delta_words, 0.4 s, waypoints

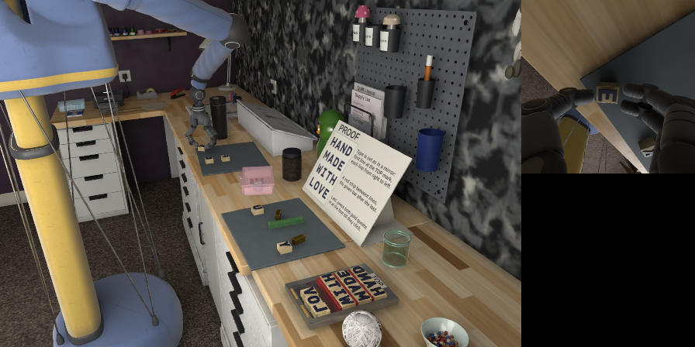R -313 694 1879, 0 100 0, 94 0 -34, 41, tips 0 -33 159, 15 31 161, -15 31 160. Base. Camera 1460, -2 41 91, 100 4 0

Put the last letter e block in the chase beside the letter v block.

R right 0 close 9t500505499i500495499m500495499 B500500500
